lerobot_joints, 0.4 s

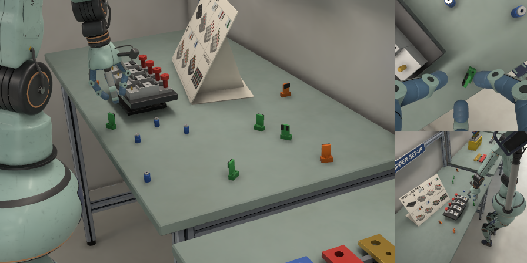R joints -44 3 139 -22 29 -137, 241 211 97, 13 -1 -99, -93 -35 -12, 34, tips 0 -26 146, 22 12 147, -22 12 146. Torso joints 285. Base. Camera -128 -1337 724, 33 84 -43, 92 -39 -6
{"j1.pos": -44.5, "j2.pos": 3.4, "j3.pos": 138.5, "j4.pos": -22.3, "j5.pos": 29.4, "j6.pos": -137.3, "grip.pos": 24, "thumb_x.pos": 0.0, "thumb_y.pos": -25.8, "thumb_z.pos": 146.4, "index_x.pos": 21.5, "index_y.pos": 12.4, "index_z.pos": 146.6, "middle_x.pos": -21.5, "middle_y.pos": 12.3, "middle_z.pos": 146.3, "t1.pos": 285.1, "forward.pos": 0.0, "left.pos": 0.0, "turn_left.pos": 0.0}

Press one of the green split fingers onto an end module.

{"j1.pos": -46.4, "j2.pos": 8.3, "j3.pos": 139.4, "j4.pos": -28.0, "j5.pos": 24.1, "j6.pos": -143.4, "grip.pos": 24, "thumb_x.pos": 0.0, "thumb_y.pos": -25.9, "thumb_z.pos": 146.4, "index_x.pos": 21.6, "index_y.pos": 12.5, "index_z.pos": 146.5, "middle_x.pos": -20.8, "middle_y.pos": 12.3, "middle_z.pos": 146.2, "t1.pos": 285.0, "forward.pos": 0.1, "left.pos": 0.2, "turn_left.pos": 0.0}
